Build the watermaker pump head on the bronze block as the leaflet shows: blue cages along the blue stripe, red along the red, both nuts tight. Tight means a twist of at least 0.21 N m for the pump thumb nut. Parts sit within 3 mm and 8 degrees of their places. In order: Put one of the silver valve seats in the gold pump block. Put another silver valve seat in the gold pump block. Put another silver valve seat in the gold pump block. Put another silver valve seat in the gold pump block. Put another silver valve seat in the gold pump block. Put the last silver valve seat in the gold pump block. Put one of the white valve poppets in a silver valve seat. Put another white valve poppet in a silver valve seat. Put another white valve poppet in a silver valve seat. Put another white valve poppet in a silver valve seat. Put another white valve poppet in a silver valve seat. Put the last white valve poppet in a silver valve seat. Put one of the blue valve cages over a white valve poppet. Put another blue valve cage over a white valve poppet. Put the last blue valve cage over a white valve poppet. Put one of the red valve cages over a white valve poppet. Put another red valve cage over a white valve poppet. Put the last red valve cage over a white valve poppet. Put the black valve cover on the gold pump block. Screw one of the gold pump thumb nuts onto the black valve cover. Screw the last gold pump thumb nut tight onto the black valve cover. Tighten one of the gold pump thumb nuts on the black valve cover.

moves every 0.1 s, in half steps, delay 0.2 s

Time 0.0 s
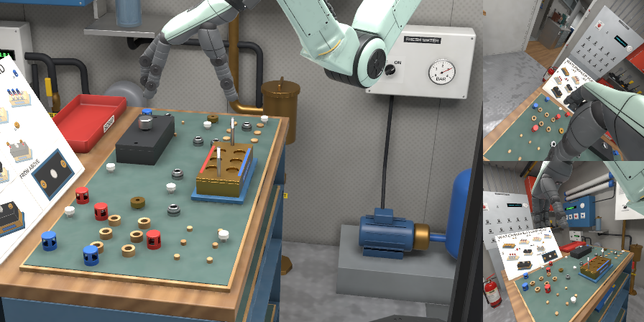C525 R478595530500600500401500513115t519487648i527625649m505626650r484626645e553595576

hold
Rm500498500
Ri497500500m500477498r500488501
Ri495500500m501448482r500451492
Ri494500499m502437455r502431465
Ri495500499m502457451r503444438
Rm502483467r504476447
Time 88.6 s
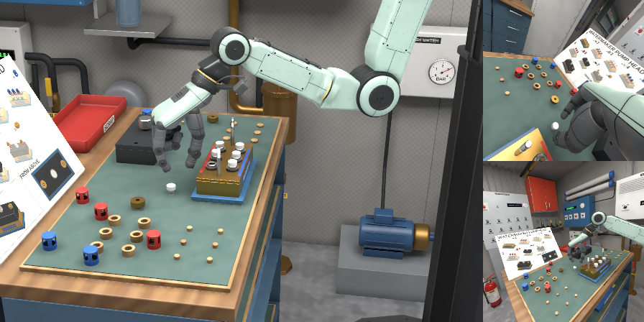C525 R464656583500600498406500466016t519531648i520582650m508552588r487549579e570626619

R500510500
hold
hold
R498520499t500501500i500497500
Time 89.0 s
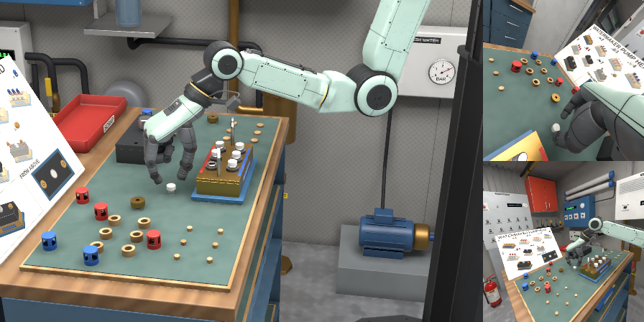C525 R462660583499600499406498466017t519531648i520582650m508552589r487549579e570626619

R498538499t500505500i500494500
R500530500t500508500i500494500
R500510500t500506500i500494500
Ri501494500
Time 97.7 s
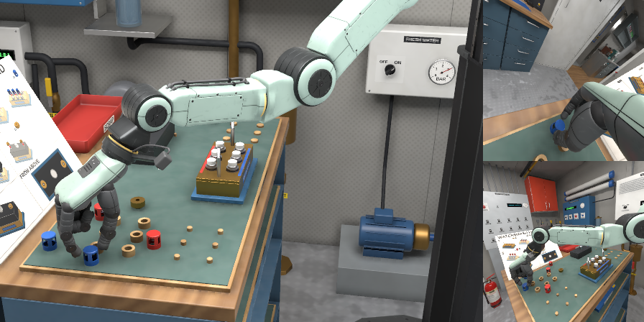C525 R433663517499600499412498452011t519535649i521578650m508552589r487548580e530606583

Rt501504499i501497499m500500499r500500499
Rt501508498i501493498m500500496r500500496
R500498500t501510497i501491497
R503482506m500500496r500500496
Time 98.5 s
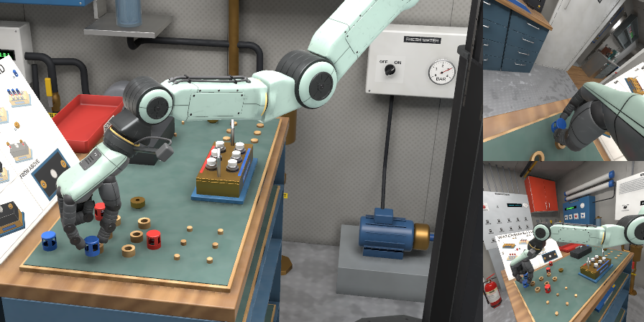C525 R435657520498600499412498452009t519537648i521577650m508553582r487549573e533610585

R543468563
R548474570m500500497r500501497
R554476576
R557476579m500501498r500501498
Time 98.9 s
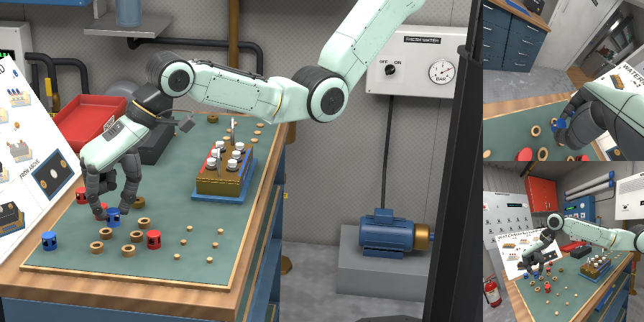C525 R444649533497600499412497452009t519537649i521577650m508553578r487550570e541621593

R556480581
R556482581
R556484581
R558486582
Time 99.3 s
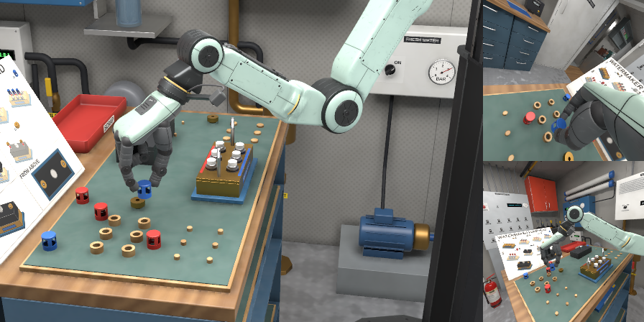C525 R457644551497600498412497452009t519537649i521577650m508554576r487551568e550630603

R558488582
R558490582
R557492584
R557494584
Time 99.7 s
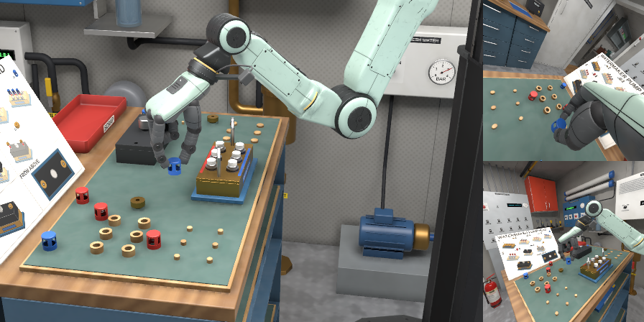C525 R470641569497600498412497452009t519537649i521577650m508554576r487551568e560637612

R558496582
R558496582
R558500582
R558504582
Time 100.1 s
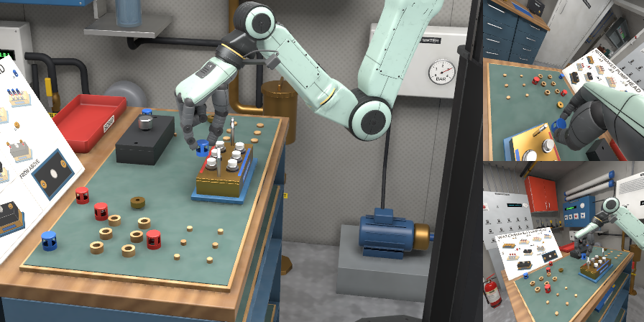C525 R483640587498600498412497452009t519537649i521577650m508554576r487551568e571641620

R557508579
R550514571
R536520552
R521522532
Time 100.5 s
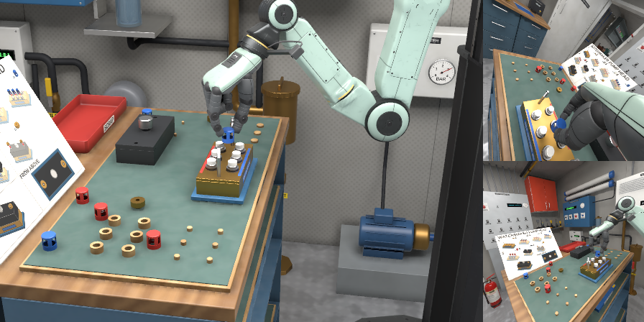C525 R495641604498600499412497452009t519537649i521577650m508554576r487551568e583644625

R510516515
hold
hold
hold
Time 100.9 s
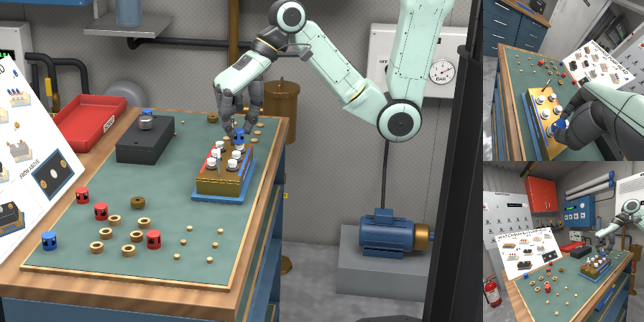C525 R498644608498600499412498452009t519537649i521577650m508554576r487551568e588644626

R502502501
R504506502
R504512502
R502518501
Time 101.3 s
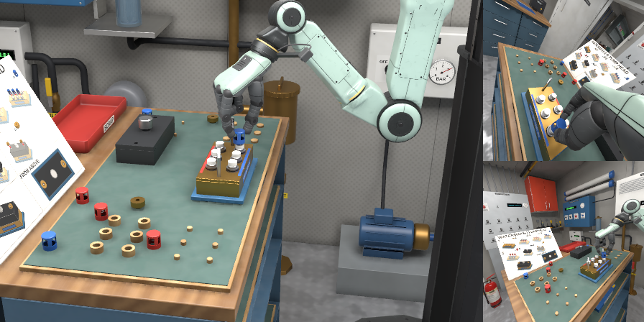C525 R499645608499600499412498452009t519537649i521577650m508554576r487551568e589644626

R500518500
R500514500
R500508500
hold
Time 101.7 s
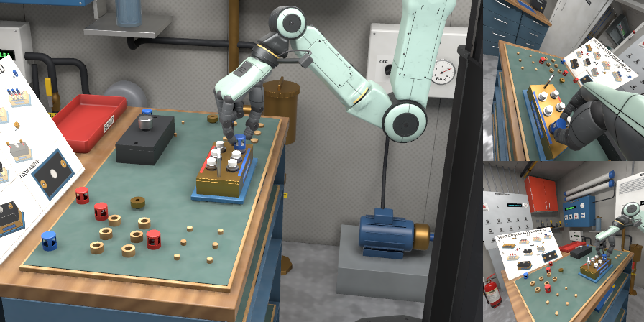C525 R499649608499600499412498452009t519537649i521577650m508554576r487551568e592644626

hold
R500500500500498500500t501507498i501493498r500501499
R500500500500496500500t500502499i500498499r500501500
Rt500499500i500501500r500499500
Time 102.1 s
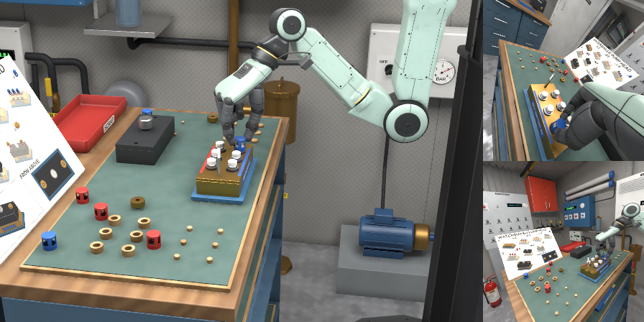C525 R499649608499600499412498452009t519537648i521577650m508554576r487551568e592644626

Rr500499501
Rt500499500i500501500
R500498500t500499500
Rt500497500i499503500
R500496500t500493500i499506500m500499504r500499503
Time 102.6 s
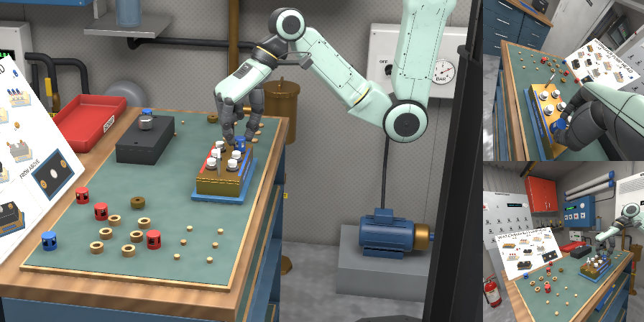C525 R499649608499600499413498451012t519535649i520579650m508554576r487551568e592644626

R500482500500502500500m500499508r500499506
R498466504500504500500m500498509r500499507
R489456528500506500500m500500504r500499507
R479454555500508500500m499500503r500499505
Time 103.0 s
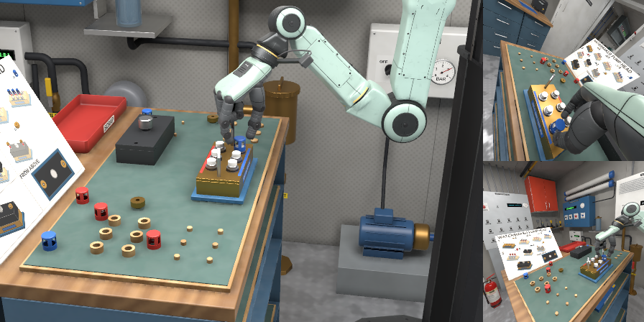C525 R499646608499600499412498452021t519528649i520584650m508552582r487549573e589644626

R466466577500508500500m499500503
R458484589500508500500m500500503
R454496591500508500500m500500503r500500501
R452502590501508498500m500501502
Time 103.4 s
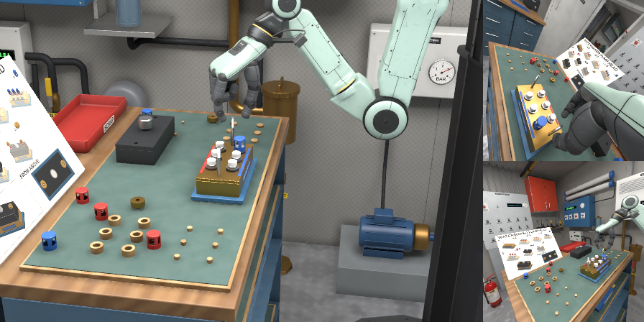C525 R493638622498600499410498457022t519528648i520585650m508551587r487548579e577642630

R449506588503508499500
R446510585502508501500
R441514582502508501500
R438516580502508501500
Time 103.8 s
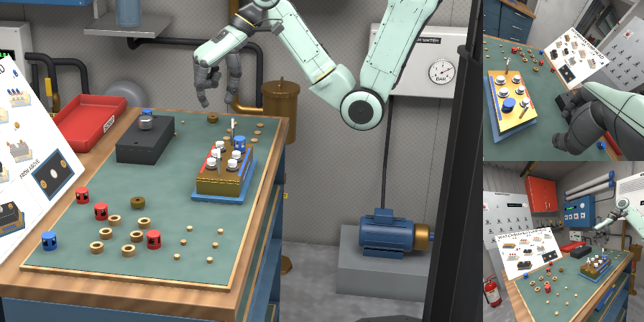C525 R483639642499600499407498462022t519528649i520585650m508552589r487548580e568639638

R435516576502508501500
R432520574502506501500
R429522571504506502500
R428524568503508504500
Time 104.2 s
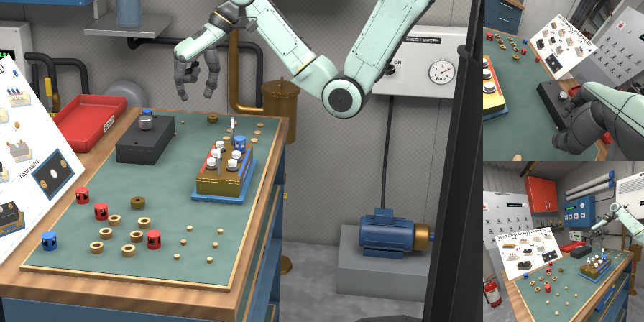C525 R469642659499600498406499467022t519528649i520585650m508552589r487548580e558635646

R426528564501508503500
R423530560502508501500
R422534555504508502500
R427538549503508504500
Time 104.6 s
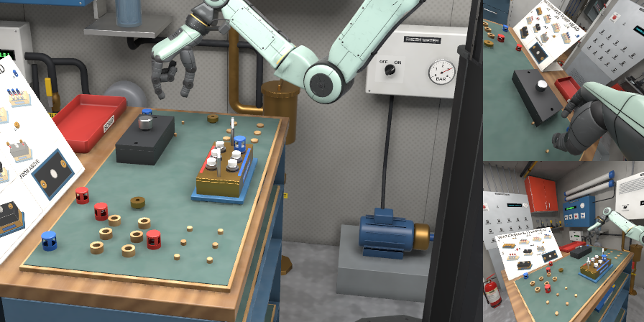C525 R453648675500600498404499472022t519528649i520585650m508552589r487548580e547627653

R444540535503508504500
R463536521503506504500
R483520506503504504500
R494506499
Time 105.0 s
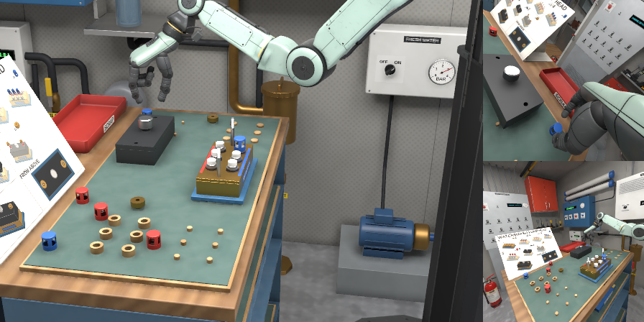C525 R439656685500600499403499477022t519528649i520585650m508552589r487548580e540621657

hold
hold
R501502498
hold
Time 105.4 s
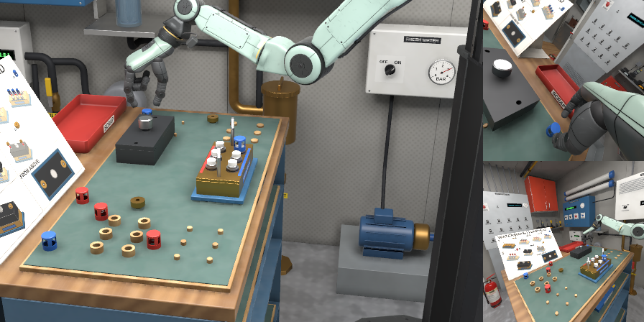C525 R438658686498600500402498479022t519528649i520585650m508552589r487548580e541621657

hold
R499500497
hold
hold
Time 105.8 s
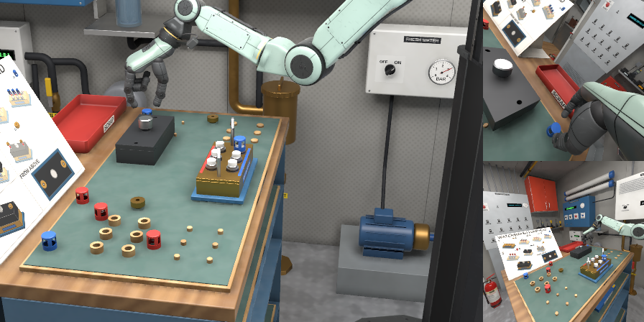C525 R438658686498600500402498479022t519528649i520585650m508552589r487548580e541622657

hold
R502520501t500503500i500496500
R502536501t501507500i501493500
R502528501t500509500i501490500
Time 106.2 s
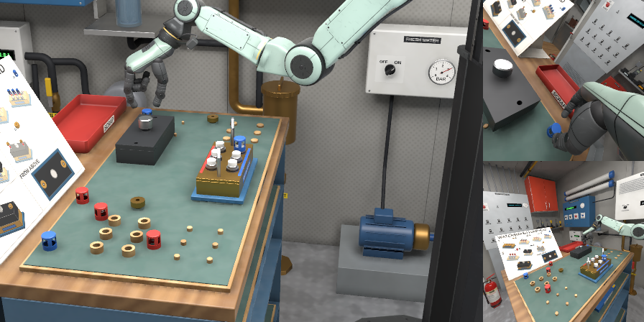C525 R438659685498600500402498479021t519528649i520584650m508552589r487548580e541622657

R500510500500500500500t500506500i501494500
Rt500503500i501495500
Rt500501499i500497499
R500500500t501505498i501493498m500500498r500500498
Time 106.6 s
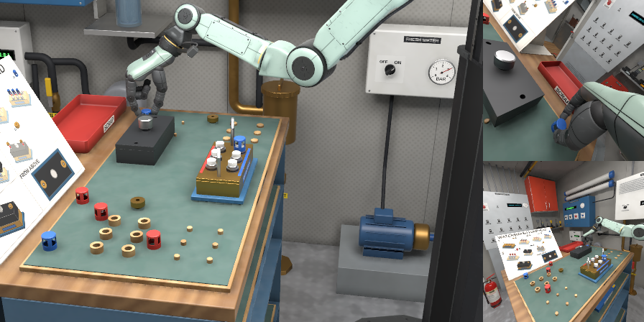C525 R438663685498600500402498479011t519535649i521577651m508552589r487548580e542622656

R501496498t501509497i501490497m500500496r500500496
R506476494
R511456483t501509498m500500496r500500496
R527446460m500500496r500500497
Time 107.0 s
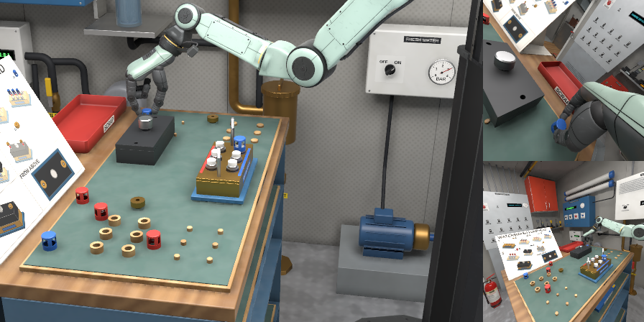C525 R438661685498600500402498479010t520535648i521575650m508552586r487548576e542623656

R542444436m500500496r500500497
R551450423t501509498m500500496r500501497
R554458418
R557466417m500500496r500501497
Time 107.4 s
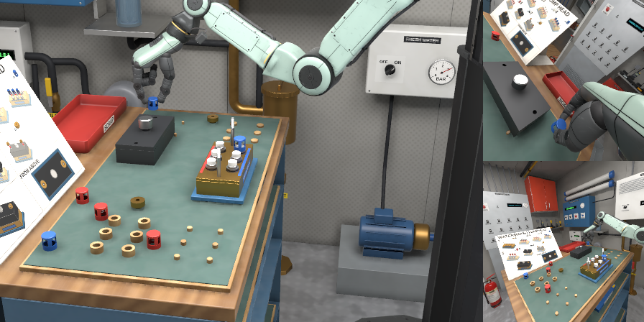C525 R446649673497600500402497479010t520535648i521575650m508553581r487549572e547628650

R558468416
R557472413m500501497r500501497
R558476411
R560480412
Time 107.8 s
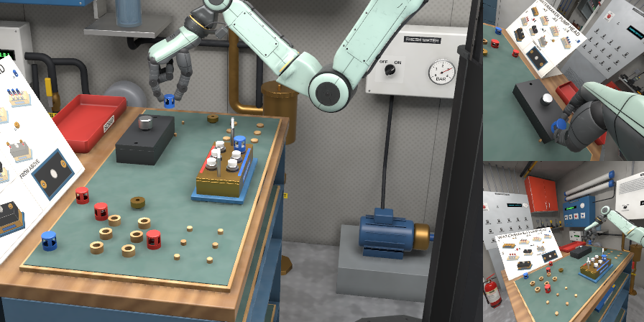C525 R459642654497600500402497479010t520535648i521575650m508553577r487550569e556634641

R560480412r500501499
R560484412
R558486411
R559490409
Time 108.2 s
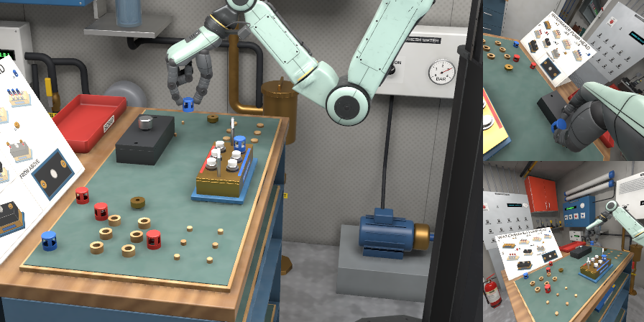C525 R472637634497600500402497479010t520536648i521575650m508554576r487551567e564639633

R561494410
R560498412
R558504411
R556516415
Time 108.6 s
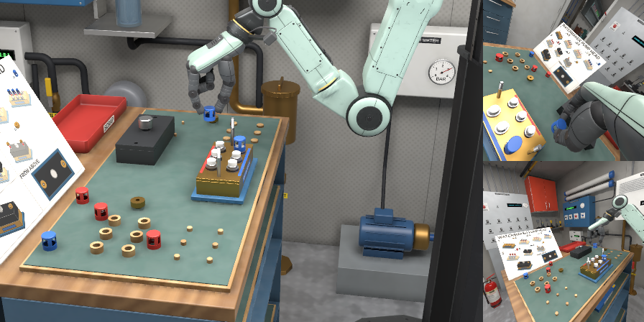C525 R485636614497600500402498479010t520536648i521575650m508554576r487551567e574642626

R551526423
R536534447
R520536472
R509524489
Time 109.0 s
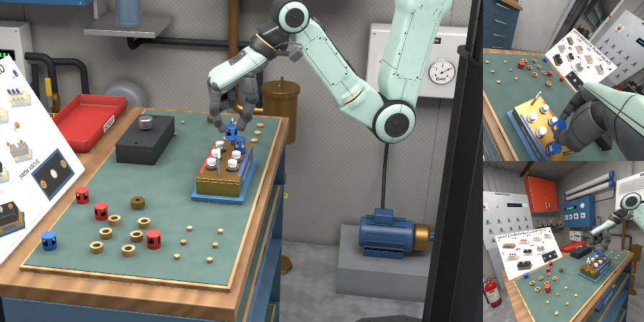C525 R496641598498600500402498479010t520536648i521575650m508554576r487551567e585644623

R501508498
hold
hold
hold
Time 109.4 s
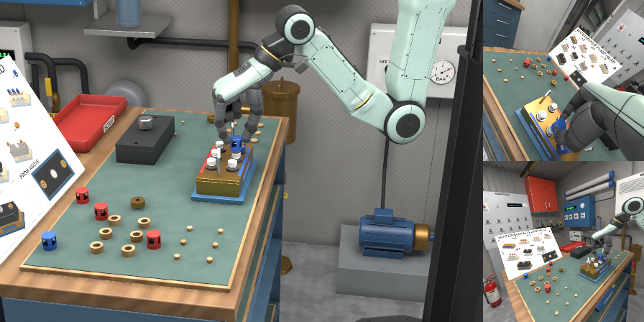C525 R497644597498600500402498479010t520536648i521575650m508554576r487551567e589644624

hold
hold
R499498502
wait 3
R501502498
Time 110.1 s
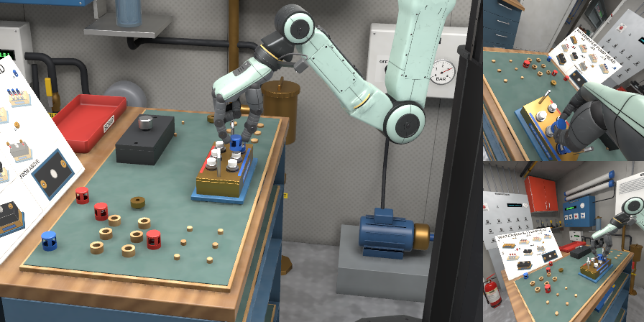C525 R497644597498600500402498479010t520536648i521575650m508554576r487551567e588644624

R504506497
R503514499
R500520500
R500520500
R500516500
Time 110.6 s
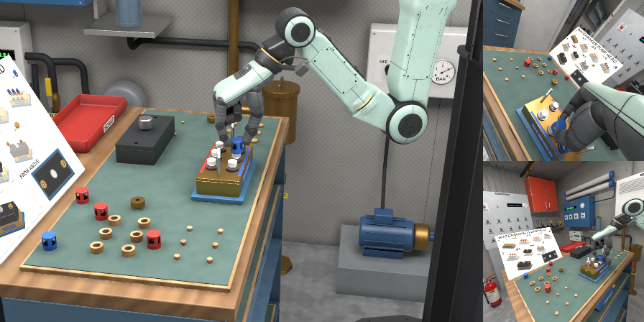C525 R497647597498600500402498479010t520536648i521575650m508554576r487551567e591644624

R500508500
hold
R500500500
hold
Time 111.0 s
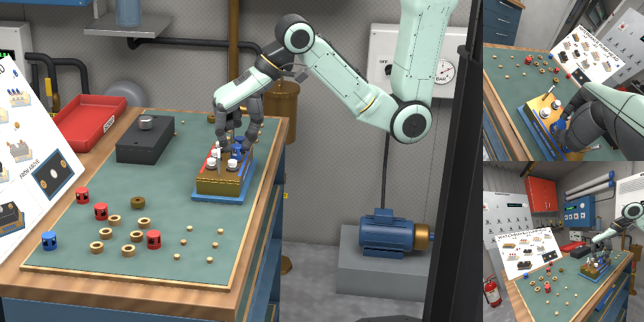C525 R497649597498600500402498479010t520536648i521575650m508554576r487551567e592644625

Rt501507499i501493498
R500500500500498500500t500502500i500498500
R500500500500496500500t500500499i500501500
R500500500500496500500t500500499
Rt500499500i500501500
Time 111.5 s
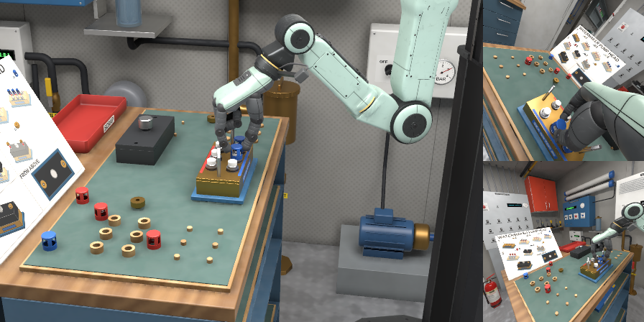C525 R497649597498600500403498477012t519535648i521576650m508554576r487551567e592644625

Rt500499500
Rt500497500i499503499
R500498500t500494500i499507499m500499503r500499504
R500496500i499506500m500500505r500498506
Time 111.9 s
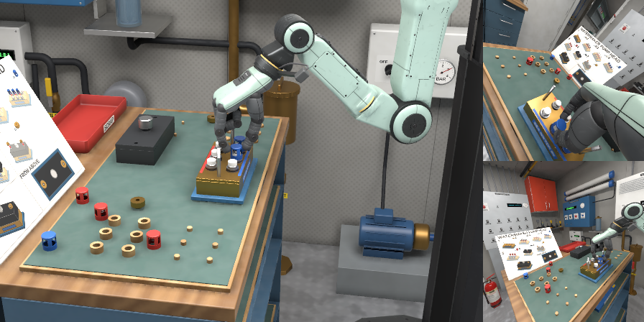C525 R497649597498600500403498476014t519533648i520578650m508554576r487551567e592644625

R500482500500502500500t500497501m500500507r500499506
R496468498500506500500m500500507r500499507
R477456483498506499500m500501505r500499506
R456454464496504498500m500500503r500499505
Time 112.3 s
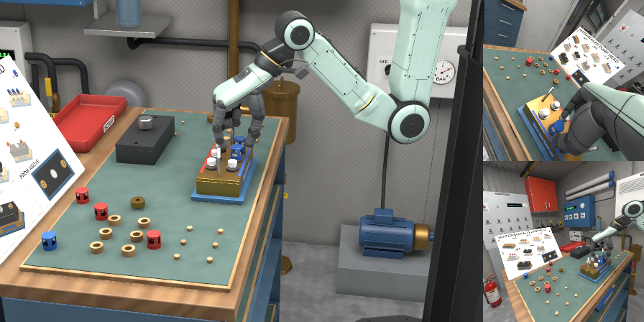C525 R497645597498600500402498478022t519528649i520584650m508553584r487549575e589644624

R437466449496504498500m500500503
R426482443496504500500
R424494440496502500500m500500502
R423500437496502500500m499500502
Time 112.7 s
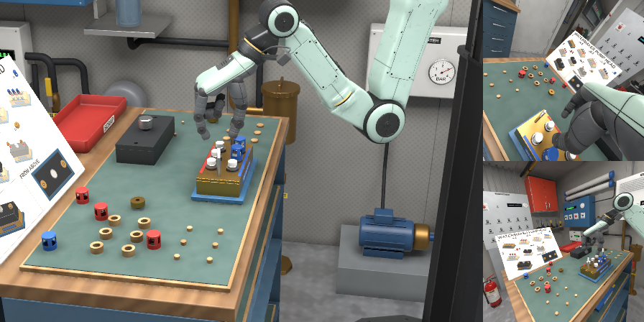C525 R484638587499600497402499482022t519528649i520584650m508553588r487548580e572641618

R422504439495504502500
R422508439495504502500m500500501
R422510439495504502500
R422512439495504502500
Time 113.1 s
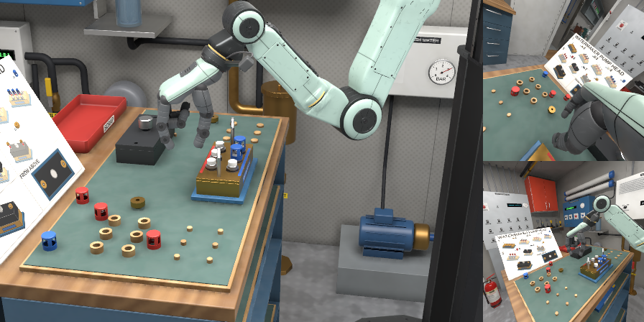C525 R466638573500600494401499484022t519528649i520584650m508553589r487548580e558635610

R424514440495502502500
R424516440495502502500
R422518439494504503500
R422520439
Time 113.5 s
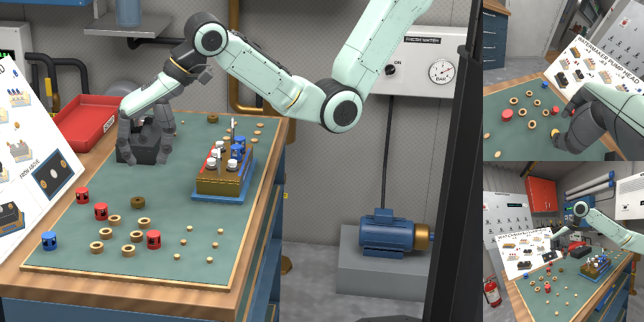C525 R449641559501600491401500486022t519528649i520584650m508553589r487548580e546628603

R424522440496504503500
R427522442495504502500
R431524446494504503500
R438524452
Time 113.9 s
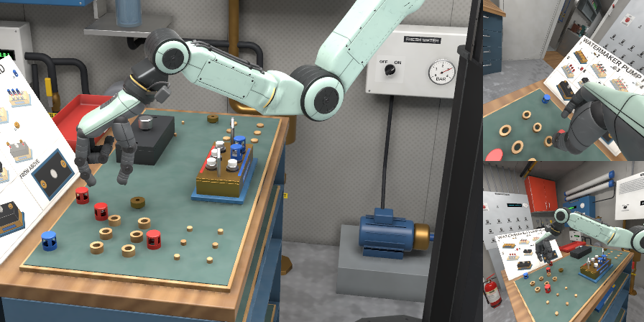C525 R432646546501599488401500489022t519528649i520584650m508553589r487548580e534617596

R446524457496502503500
R454522463496504503500
R457522470496504503500
R459524471496502503500
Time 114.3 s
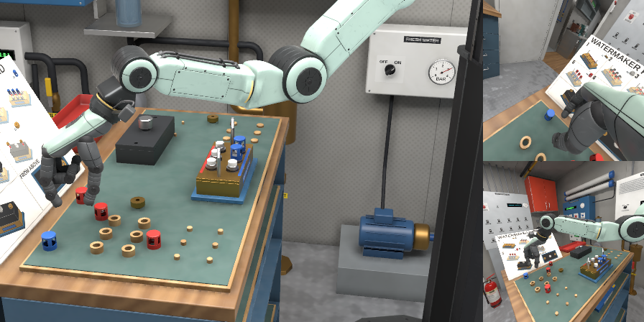C525 R420651536501599486400500491022t519528649i520584650m508553589r487548580e525605590

R466528474496502503500
R474532481496502503500
R485524490496502503500
hold
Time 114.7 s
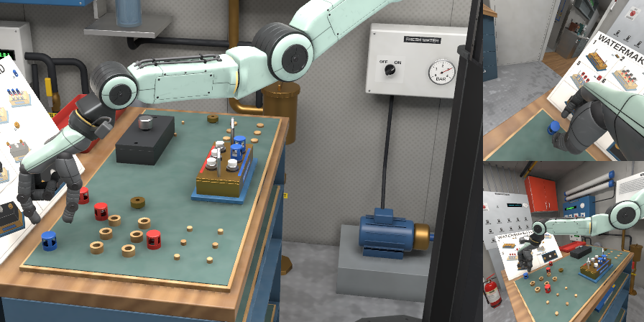C525 R412656530501599484400499492022t519528649i520584650m508553589r487548580e518592585

hold
R500500500
hold
Rt500502500
